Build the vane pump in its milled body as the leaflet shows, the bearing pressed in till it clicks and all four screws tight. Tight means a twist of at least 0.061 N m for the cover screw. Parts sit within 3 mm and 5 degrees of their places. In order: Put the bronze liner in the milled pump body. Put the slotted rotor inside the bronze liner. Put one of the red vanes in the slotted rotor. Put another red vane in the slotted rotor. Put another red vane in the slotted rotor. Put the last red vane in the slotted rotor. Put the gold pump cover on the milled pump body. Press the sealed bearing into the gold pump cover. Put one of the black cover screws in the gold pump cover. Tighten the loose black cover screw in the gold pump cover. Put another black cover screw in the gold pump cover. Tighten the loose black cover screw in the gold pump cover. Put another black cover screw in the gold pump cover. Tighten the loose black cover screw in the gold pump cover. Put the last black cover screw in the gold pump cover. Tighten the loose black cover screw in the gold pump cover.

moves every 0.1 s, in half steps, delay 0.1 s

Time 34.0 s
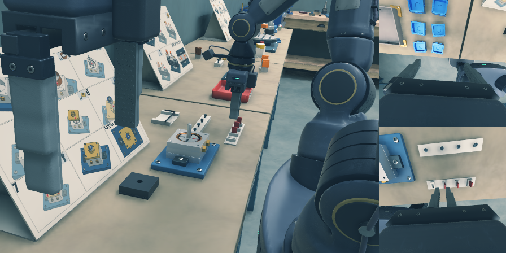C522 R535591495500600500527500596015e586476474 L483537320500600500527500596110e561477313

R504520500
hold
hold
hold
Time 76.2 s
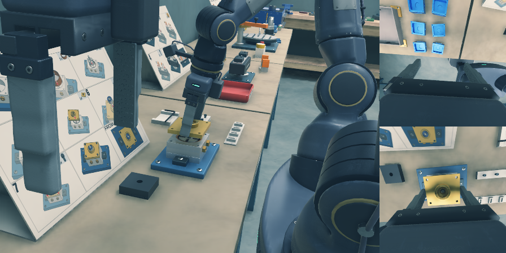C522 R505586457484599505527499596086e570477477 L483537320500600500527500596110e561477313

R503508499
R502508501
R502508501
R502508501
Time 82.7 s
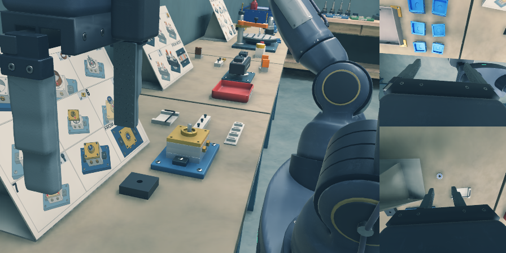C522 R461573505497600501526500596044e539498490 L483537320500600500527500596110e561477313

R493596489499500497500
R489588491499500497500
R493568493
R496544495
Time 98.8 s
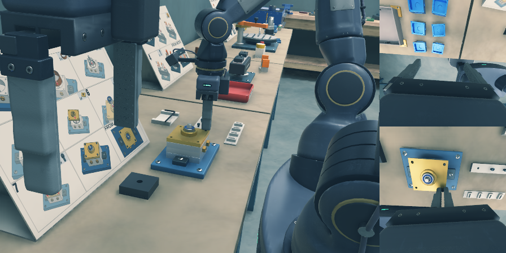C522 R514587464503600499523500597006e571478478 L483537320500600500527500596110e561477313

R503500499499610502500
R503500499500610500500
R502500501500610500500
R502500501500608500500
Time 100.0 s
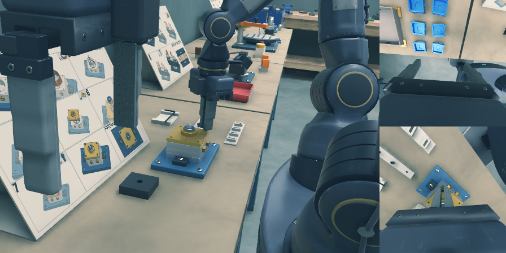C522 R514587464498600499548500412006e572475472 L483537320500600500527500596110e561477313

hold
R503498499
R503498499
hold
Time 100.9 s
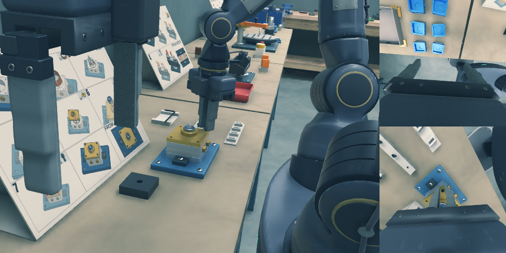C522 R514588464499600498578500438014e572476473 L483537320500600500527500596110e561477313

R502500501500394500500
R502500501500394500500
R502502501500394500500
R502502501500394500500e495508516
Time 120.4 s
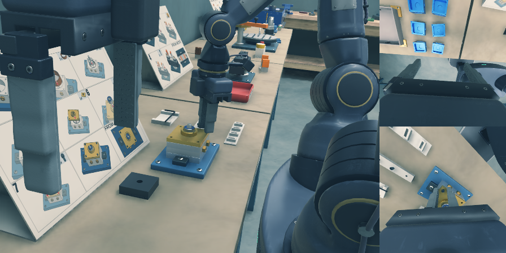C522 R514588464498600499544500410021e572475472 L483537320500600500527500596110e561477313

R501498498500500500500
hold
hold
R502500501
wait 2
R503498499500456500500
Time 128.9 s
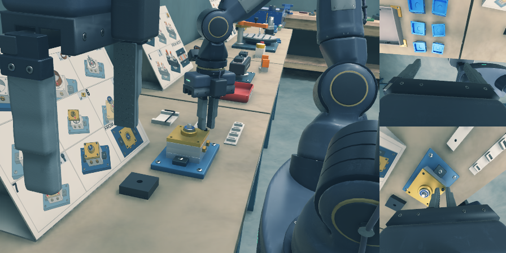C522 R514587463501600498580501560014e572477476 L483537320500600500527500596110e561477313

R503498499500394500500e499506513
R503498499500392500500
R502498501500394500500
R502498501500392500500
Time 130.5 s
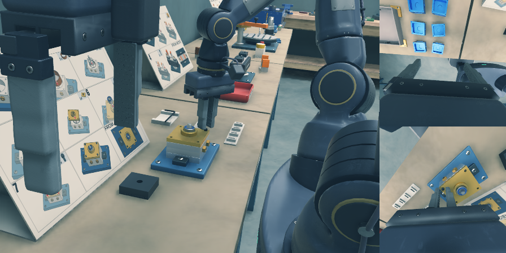C522 R514587464498600502434500425006e573480483 L483537320500600500527500596110e561477313

R501498498500396500500e505508515
R501498498500414500500
R502500501500432500500
R502500501500440500500
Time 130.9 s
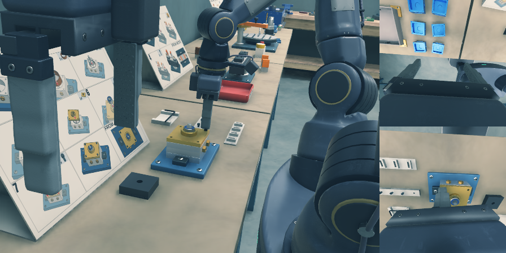C522 R514587464498600501493501400000e574481485 L483537320500600500527500596110e561477313

R503498499500454500500e504512521
R503498499499476502500
R502500501
hold
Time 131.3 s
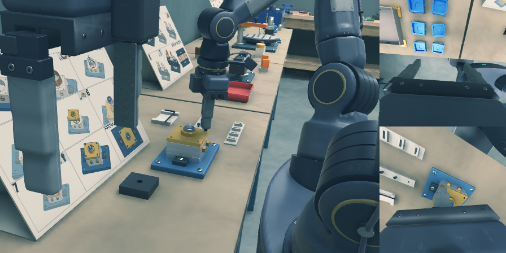C522 R514587464498600500526500403000e575483488 L483537320500600500527500596110e561477313

hold
R500502500
R502506501
R503510499
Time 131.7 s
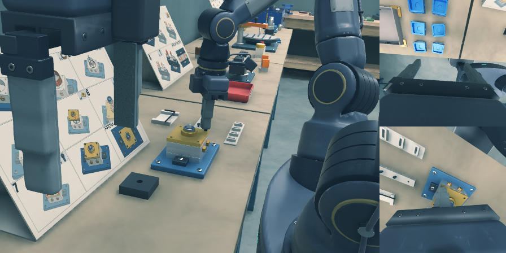C522 R514587464497600499526500404000e574483488 L483537320500600500527500596110e561477313

R503514499
R503518499500518500500
R503522499498554499500
R503522499498582499500
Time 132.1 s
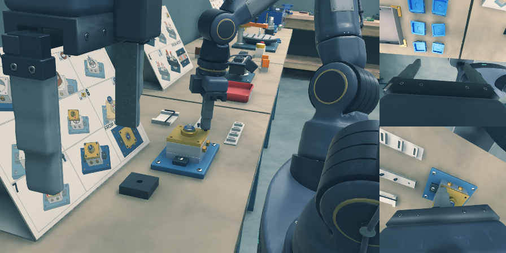C522 R514588464497600501516501401000e574483488 L483537320500600500527500596110e561477313

R503522499498592499500
R503522499498594499500
R503524499498596499500
R501524498500596500500
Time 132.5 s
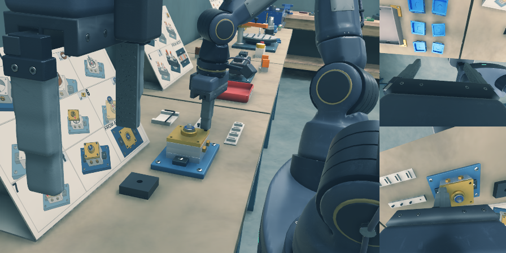C522 R514588464498600502449501414000e573481486 L484537320500600500527500596110e561477313

R501522498499594502500
R501522498497594501500
R501524498497594501500
R499524497500596500500
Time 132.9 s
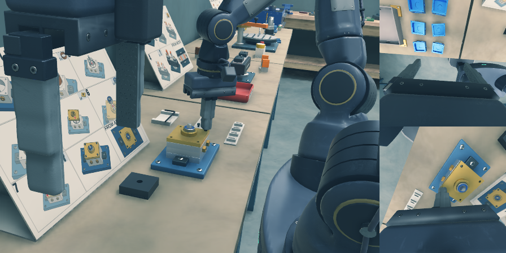C522 R515588464500600503406501467000e572480483 L484537320500600500527500596110e561477313

R499522497500594500500
R498522499497594501500
R498524499499592502500
R498522499500594500500
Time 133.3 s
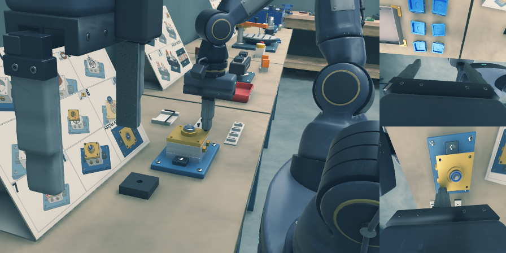C522 R515588464501600502407500537000e571479481 L484537319500600500527500596110e561477313

R498522499500594500500
R498524499499594502500
R497524501499594502500
R497524501498594499500
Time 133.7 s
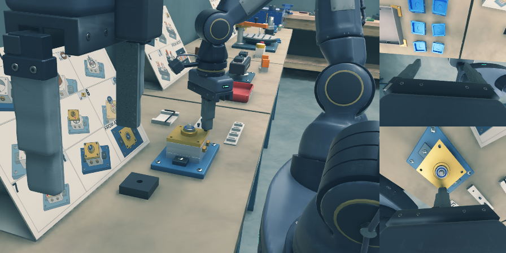C522 R515588464502600501452500588000e571479479 L484537319500600500527500596110e561477313

R497524501498596499500
R497524501500592500500
R497522501500596500500
R496524502499596502500
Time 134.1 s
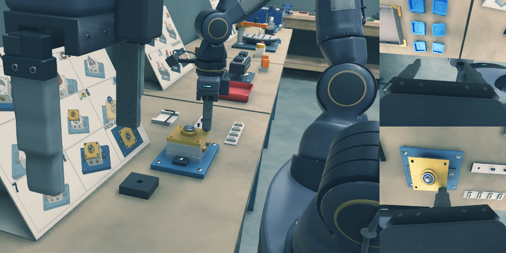C522 R515588463503600499521500598000e570478478 L484537319500600500527500596110e561477313

R496524502499594502500
R498524503500594500500
R498524503500594500500
R498524503500594500500
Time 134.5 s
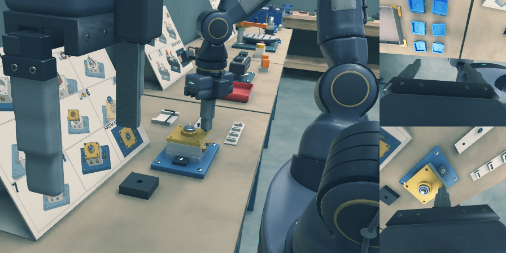C522 R514588463501600498584500554000e571477475 L484537319500600500527500596110e561477313

R500524504498592499500
R501502503500464500500
hold
hold
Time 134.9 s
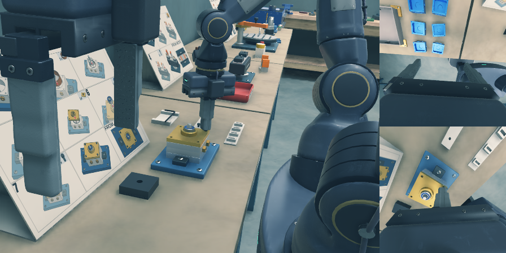C522 R514588463501600498588500548000e571477475 L483537320500600500527500596110e561478313

hold
hold
R503492502500498500500
R502482504500494500514
R501480514500484500506
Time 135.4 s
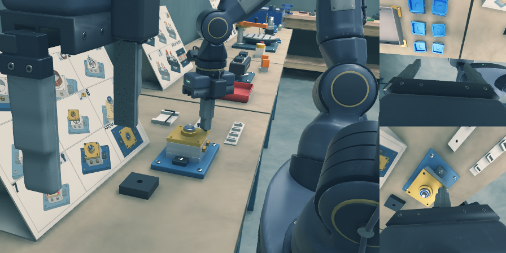C522 R514587464501600498584500554000e572477475 L483537320500600500527500596110e561477313

R500486526500474500508
R501494536500468500500
R500500542500466500509
R501502545502466501500
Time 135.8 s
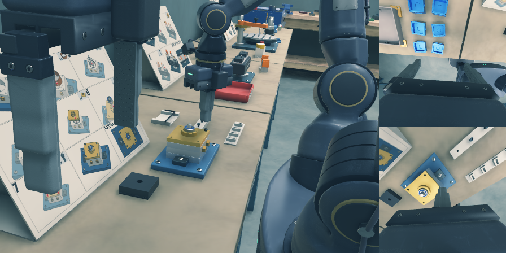C522 R514584469501600498573500568000e574476476 L483537320500600500527500596110e561477313

R500502547502466501509
R498502546500464500500
R497504543500464500503
R497506543501464503500
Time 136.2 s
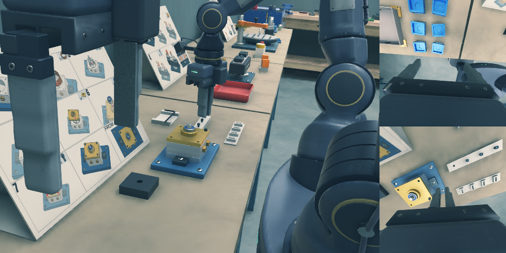C522 R513585479501600499553500585010e574477477 L483537320500600500527500596110e561477313

R498504546501464503500
R500502547502464501500
R498504546502464501505
R497504543500466500500
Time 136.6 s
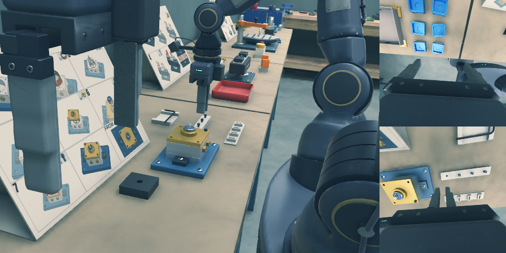C522 R512585489500600499528501596013e573478479 L483537320500600500527500596110e561477313

R499506544500464500500
R501516540502464501500
R500526535502464501500
R500532523502466501500
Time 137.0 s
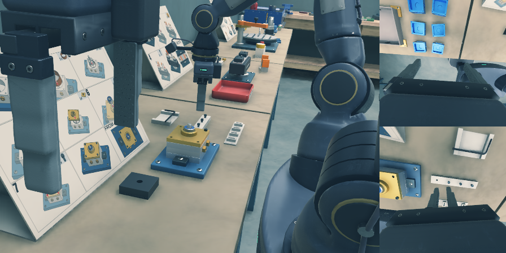C522 R512588498500600499501501600018e571480483 L483537320500600500527500596110e561477313

R501536514502466501505
R501532505502476501500
R502522501500488500500
R503510499500496500500
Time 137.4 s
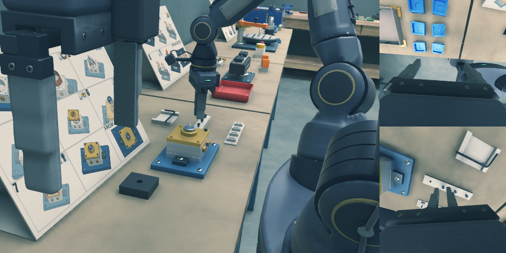C522 R511595502500600500478500598018e567483486 L483537320500600500527500596110e561477313

R502502501502500501496
hold
R501498498499500502500
R501498498499500502507
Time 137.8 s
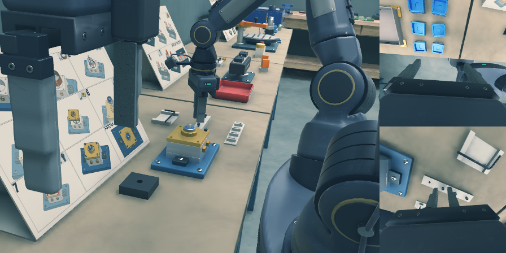C522 R511597502500600500476500597023e566483487 L483537320500600500527500596110e561477313

R503500499500500500500
hold
hold
R500498500
hold
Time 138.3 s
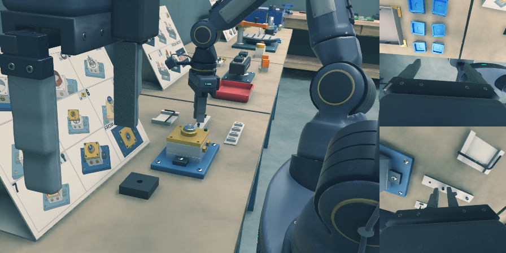C522 R512597502500600500476500597020e566483487 L483537320500600500527500596110e561477313

hold
hold
R503506499
R504512500500498500500
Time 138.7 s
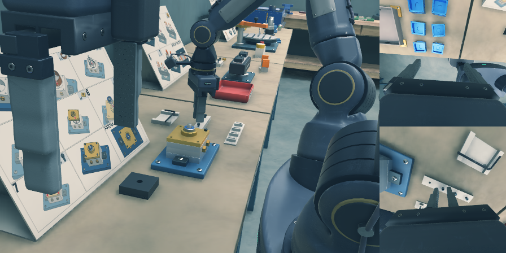C522 R511597502499600500476500597020e566483487 L483537320500600500527500596110e561477313

R503514502
R503514499
R503510499
hold
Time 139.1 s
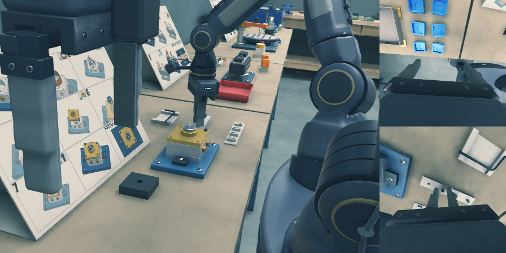C522 R512600502500600500475500597020e564485488 L483537320500600500527500596110e561477313

R503500499
R501500498500500500480
hold
R503498499
hold
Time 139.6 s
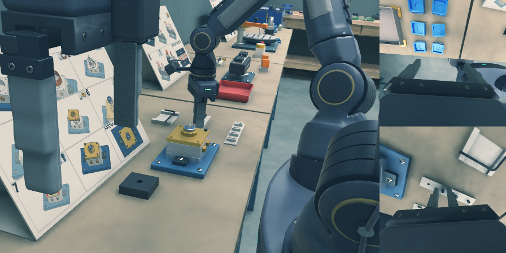C522 R512600502500600500475500597015e564485488 L483537320500600500527500596110e561477313

hold
hold
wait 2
R503488499
R501474498
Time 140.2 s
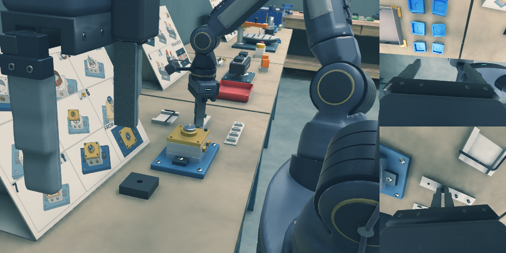C522 R512600502500600500475500597007e564485488 L483537320500600500527500596110e561477313

R500464496500496500500
R499458490500490500500
R493450473500486500500
R485448451500484500500
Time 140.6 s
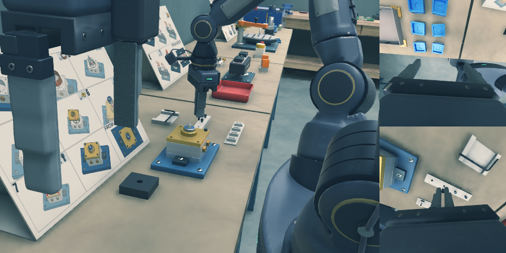C522 R511591499500600500469500595007e569481484 L483537320500600500527500596110e561477313

R477458427500480500500
R473472411500476500500
R472480403500476500500
R472482401497476501500
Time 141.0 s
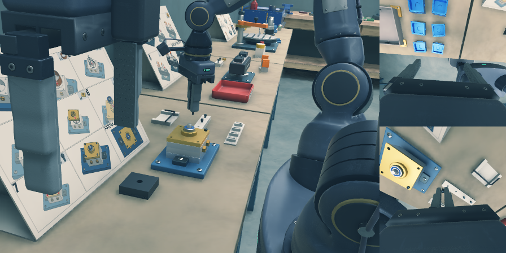C522 R506584484500600500456499590007e570480481 L483537320500600500527500596110e561477313

R472480401497476501500
R471478405500476500500
R471478414500478500500
R472482424497480501500
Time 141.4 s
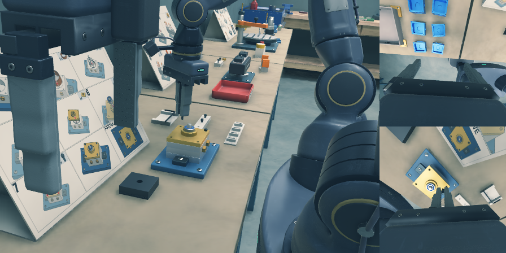C522 R499580462500600500440500580007e565479479 L483537320500600500527500596110e561477313

R479496443497484501500
R488512462500488500500
R496522479500492500500e475510506
R501524491499494502500
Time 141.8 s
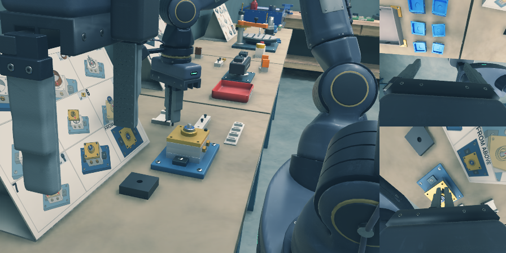C522 R495581451500600500431500572007e556481477 L483537320500600500527500596110e561477313

R503514499
hold
hold
hold
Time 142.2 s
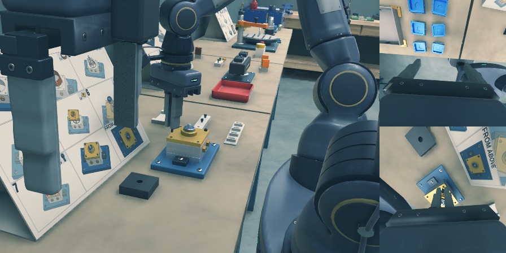C522 R495583450499600499430500572007e556482478 L483537320500600500527500596110e561477313

R500500500
R500504500504500498500
R501508503506500494500
R501508503
R502508501
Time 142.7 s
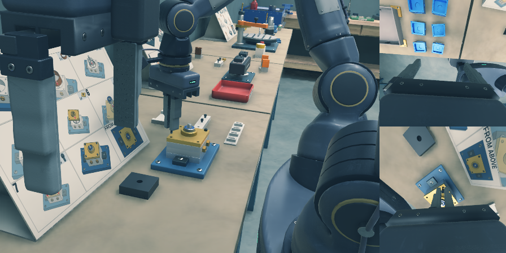C522 R494584451502600502430500572007e553483478 L483537320500600500527500596110e561477313

R503510499
R502512501
R501510503
R501510503
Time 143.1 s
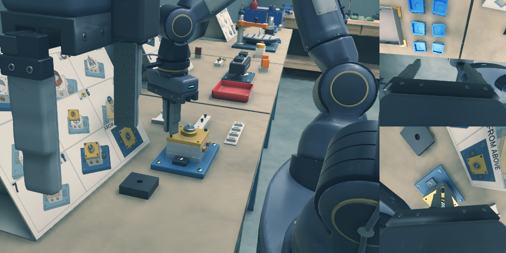C522 R494587451502600502430500572007e551483478 L483537320500600500527500596110e561477313

R502510501
R502508501
R502498501
R501498503
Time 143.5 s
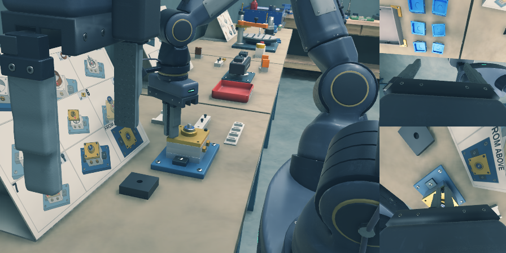C522 R495588451502600501430501572007e550484478 L483537319500600500527500596110e561477313

hold
hold
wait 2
R501500503502542501500
R501500503502584501500
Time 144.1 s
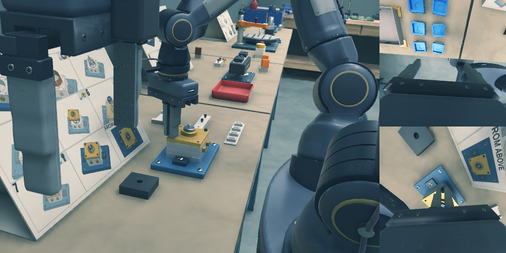C522 R495588451502600501430501572007e551484478 L483537320500600500527500596110e561477313

R502500501502600501500
R502500501500600500500
R502500501500600500500
R500500500500602500500
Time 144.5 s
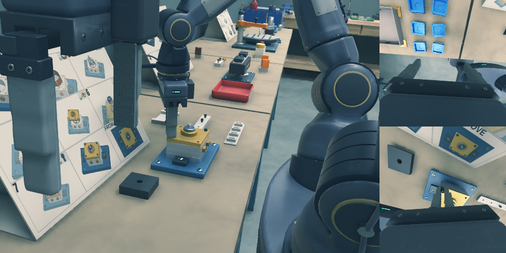C522 R494588451503600500491500600007e551482474 L483537320500600500527500596110e561477313

R500500500500600500500
R498500499500598500500
R498500499502598501500
R497500498501598503500
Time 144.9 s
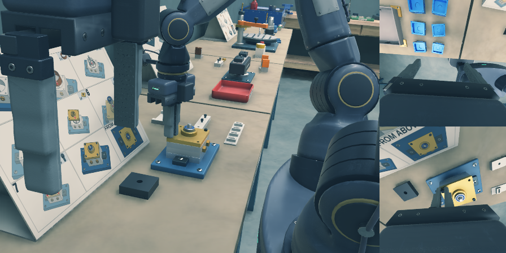C522 R494588451503600498563499577007e551480470 L483537320500600500527500596110e561477313

R498500496501602503500
R498500496499602502500
R498500496499600502500
R498500496501598503500
